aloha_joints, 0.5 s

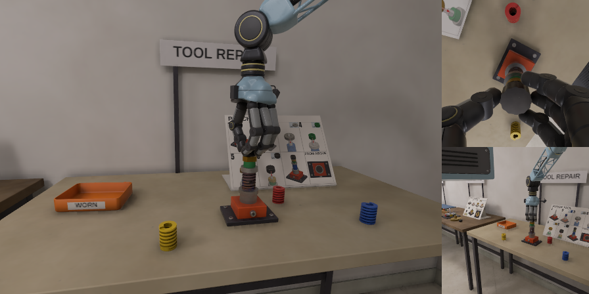R joints 5 81 56 88 -78 57 -145, 692 361 1020, 0 0 -100, -75 -66 0, 41, tips 0 -32 176, 30 16 177, 0 32 179, -30 17 176. Torso joints 849. Camera 89 371 1124, 98 11 -18, 11 -99 1
[0.091, 1.415, 0.975, 1.536, -1.365, 0.987, -2.525, 0.27, 0.000, -0.032, 0.176, 0.030, 0.016, 0.177, 0.000, 0.032, 0.179, -0.030, 0.017, 0.176, 0.849]

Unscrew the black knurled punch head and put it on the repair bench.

[-0.098, 1.227, 0.631, 1.534, -0.985, 0.728, -1.915, 0.34, 0.000, -0.038, 0.176, 0.030, 0.025, 0.178, 0.000, 0.039, 0.179, -0.030, 0.026, 0.178, 0.850]
